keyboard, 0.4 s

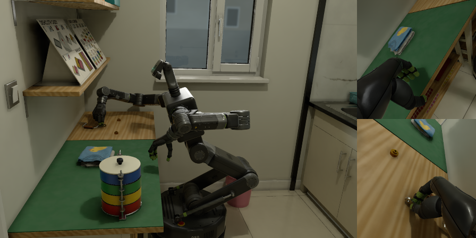R -492 683 1935, 0 100 1, -6 1 -100, 0, tips 16 40 124, 20 54 125, 7 52 126, -10 40 59, -21 39 53. L -61 635 1345, -1 100 1, 93 1 -37, 50, tips 15 -15 125, 21 -79 126, 4 -80 125, -13 -79 122, -27 -82 109. Base. Camera 700, 1 31 95, 100 -3 0

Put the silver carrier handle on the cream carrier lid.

R> r12 w1 thumb -1 -1 1 ring 0 1 -2 little 0 1 -1
